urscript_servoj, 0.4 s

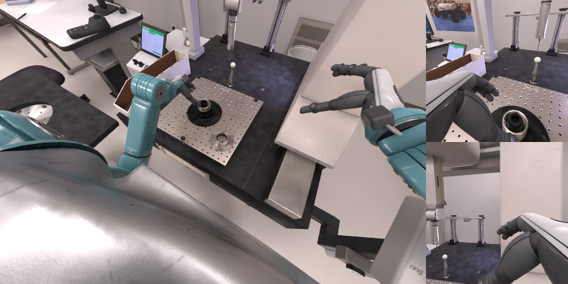R joints 66 41 -56 137 14 -68 103, 515 -38 327, 40 70 -58, 90 -18 40, 96, tips 15 -12 123, 21 106 124, 4 106 125. L joints 12 13 16 133 13 -85 56, 502 331 148, 46 -40 -80, -66 -75 0, 80, tips 15 1 125, 21 -94 125, 4 -94 125. Torso joints 230. Camera 158 35 547, 43 26 -86, 52 -85 0
servoj([1.1479, 0.7084, -0.9795, 2.3907, 0.2524, -1.1865, 1.7906]) # right
rq_move(0) # right
set_thumb([0.015, -0.012, 0.123]) # right
set_index([0.021, 0.106, 0.124]) # right
set_middle([0.004, 0.106, 0.125]) # right
servoj([0.2068, 0.2204, 0.2793, 2.3137, 0.2195, -1.4803, 0.9724]) # left
rq_move(43) # left
set_thumb([0.015, 0.001, 0.125]) # left
set_index([0.021, -0.094, 0.125]) # left
set_middle([0.004, -0.094, 0.125]) # left
set_torso([0.230])

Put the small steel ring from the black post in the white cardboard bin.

servoj([0.1943, 0.2191, 0.2765, 2.3080, 0.2320, -1.4649, 0.9601]) # left
rq_move(42) # left
set_thumb([0.015, 0.001, 0.124]) # left
set_index([0.021, -0.094, 0.126]) # left
